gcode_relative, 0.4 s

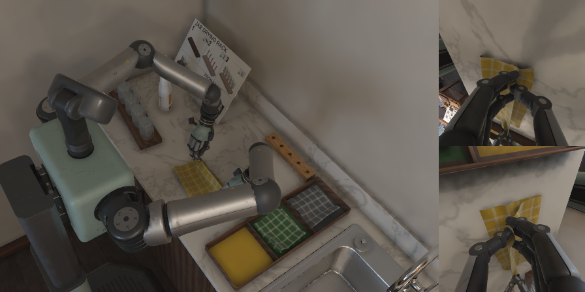R 499 -133 963, -33 23 -91, -93 7 36, 0, tips 0 -8 145, 23 -1 145, 0 9 149, -23 -1 145. L 524 108 960, -37 -17 -91, 93 -7 -36, 0, tips 0 3 145, 23 4 145, 0 -12 150, -23 1 145. Base. Camera -124 -770 2320, 42 49 -76, 81 -58 8

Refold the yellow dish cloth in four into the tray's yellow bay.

T1 G91 G1 X4.3 Y-0.3 Z-18.6 A0.1 B0.9 C0.0 S0.1
T2 G91 G1 X5.6 Y-0.1 Z-20.4 A0.0 B1.0 C-0.1 S0.0
